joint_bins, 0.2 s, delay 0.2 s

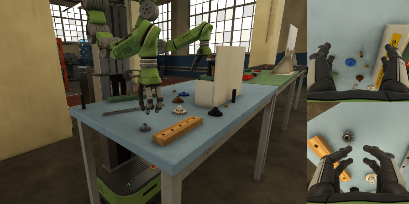R joints 9 2 50 49 135 127 -33, 538 -271 928, -1 1 -100, -93 36 1, 25, tips 18 -21 146, 18 21 147, -18 21 146, -18 -21 146. L joints 28 -29 78 65 117 151 -90, 405 368 1013, 0 0 -100, 100 1 0, 126, tips 18 74 147, 18 -74 147, -18 -74 147, -18 74 147. Torso joints 815. Base. Camera 965 -683 1118, -68 68 -27, 72 70 -3

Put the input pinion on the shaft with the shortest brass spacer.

130 135 118 124 134 117 132 51 128 128 128 128 128 128 128 128 128 128 128 128 128 128 128 128 128 128 128 255 128 128 128 128 128 128 128 128 128 128 128 128 128 128 128 128
